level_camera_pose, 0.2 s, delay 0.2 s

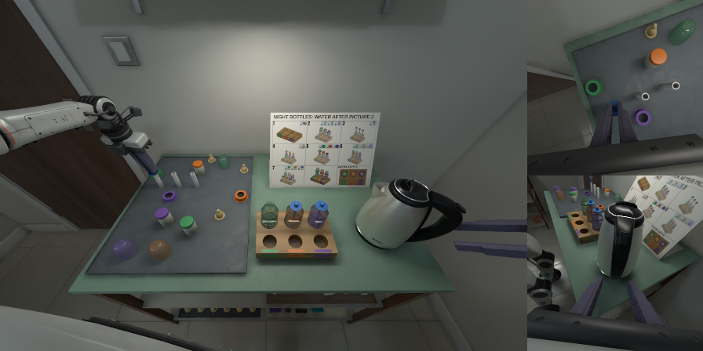R 511 429 219, -60 68 41, 57 0 82, 55. L -431 450 504, 3 99 17, 98 0 -19, 12. Base. Head 12 44. Camera 557, 0 69 72, 100 0 0
R628607305440568541557500582055 L392613376503599517598500481012 B500500500 E500500

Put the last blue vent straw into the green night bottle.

L392609376503599517598500481009 E499500
